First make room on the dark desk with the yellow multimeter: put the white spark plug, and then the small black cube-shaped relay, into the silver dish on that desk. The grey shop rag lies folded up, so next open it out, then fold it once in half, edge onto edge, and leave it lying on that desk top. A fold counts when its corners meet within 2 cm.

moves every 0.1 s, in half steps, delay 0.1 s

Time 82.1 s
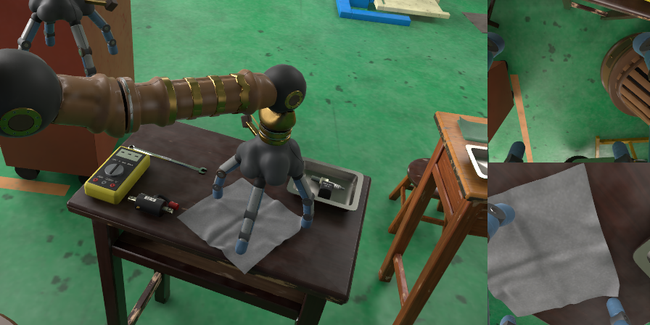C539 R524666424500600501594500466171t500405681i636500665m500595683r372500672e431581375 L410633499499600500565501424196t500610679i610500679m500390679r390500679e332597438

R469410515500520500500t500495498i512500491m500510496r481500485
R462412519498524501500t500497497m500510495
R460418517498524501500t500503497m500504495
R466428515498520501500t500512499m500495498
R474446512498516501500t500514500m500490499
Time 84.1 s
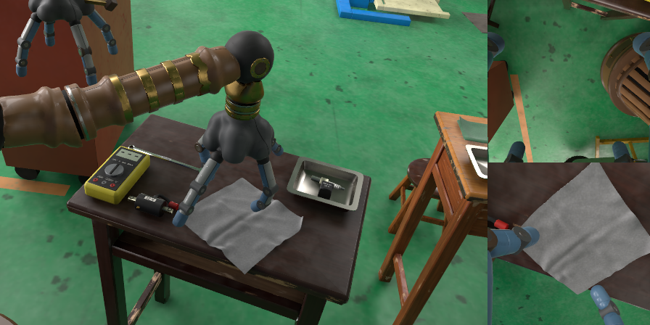C539 R507658416500600500575500434096t500442679i646500658m500557679r354500657e415592365 L410633499499600500565501424196t500610679i610500679m500390679r390500679e332597438

R495544486500504500500t500504499i499500501m500493499r501500501
R497540492t500502500i501500500m500499500r499500500
R498536497t500501500
R497532500
R497520500m500501500r501500501
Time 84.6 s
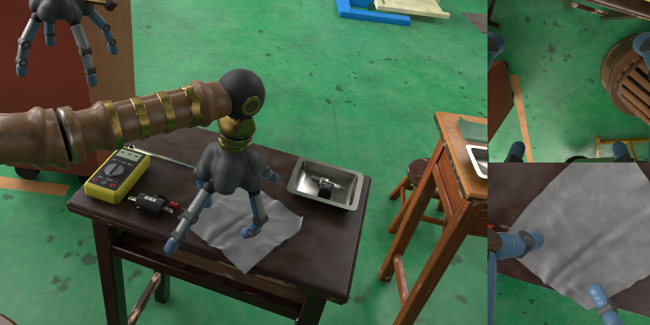C539 R506670413500600500573500432089t500445679i646500658m500554679r354500657e414592364 L410633499499600500565501424196t500610679i610500679m500390679r390500679e332597438

Rr499500499
Rr499500499
hold
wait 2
R499500498r498500498
R499502498
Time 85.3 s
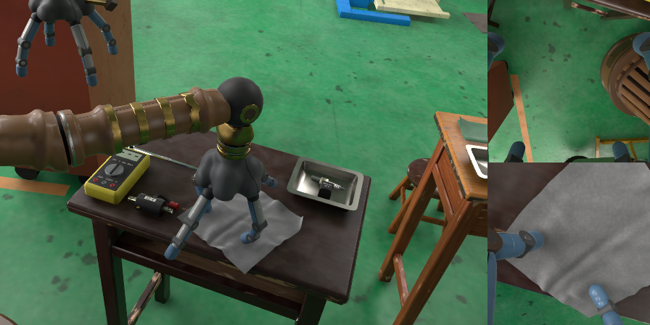C539 R506672413500600500574500432090t500445679i645500658m500555679r356500659e414592363 L410633499499600500565501424196t500610679i610500679m500390679r390500679e332597438

R499502498
R499502498
Rt500499500m500501500
R497502500499496498500
R496502498499492498500t500497500m500503500
R495502496500488500500t500496500m500504500
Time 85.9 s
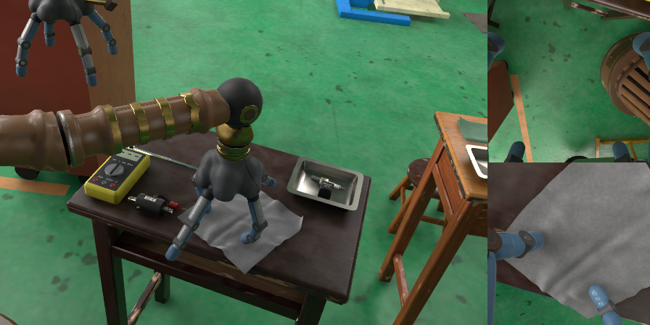C539 R506672414501600500576499434091t500445679i645500658m500555679r356500659e414592363 L410633499499600500565501424196t500610679i610500679m500390679r390500679e332597438

R495502496500484500500t500496500m500503500
R494502495500480500500t500494500m500505500
R492502496500476500500
R492502496499474498500t500491501m501509501
R492502496499474498500t500493501m501508501
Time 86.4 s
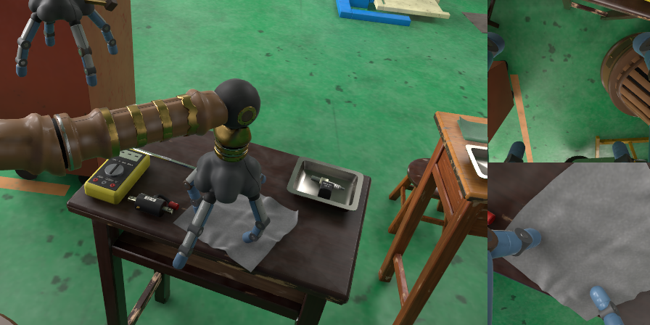C539 R505672413500600500586500448098t500440678i645500658m499558678r356500659e414593362 L410633499499600500565501424196t500610679i610500679m500390679r390500679e332597438

R494502495500476500500t500490501m501510501
R494502495500480500500
R495502496500484500500t500492500m501509500
R495502496498490501500
R496502498498494501500
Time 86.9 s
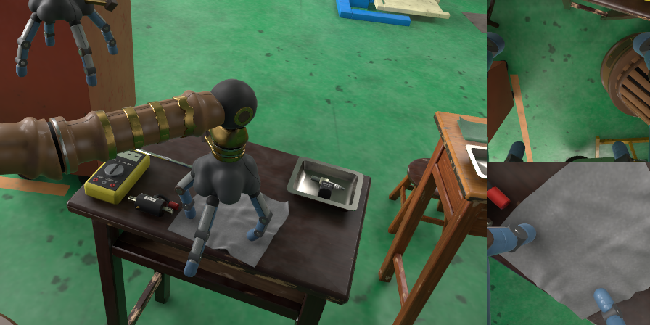C539 R504672412501600500594500466116t500432679i645500658m500567679r356500659e413593360 L410633499499600500565501424196t500610679i610500679m500390679r390500679e332597438

R497502500500498500500m500503500r498500498
Rt500505500i499500500m500492500r499500499
Rt500511499i496500504m500484498r503500503
Rt500514498i492500507m500479497r507500506
Rt500512499i491500507m500484498r509500507
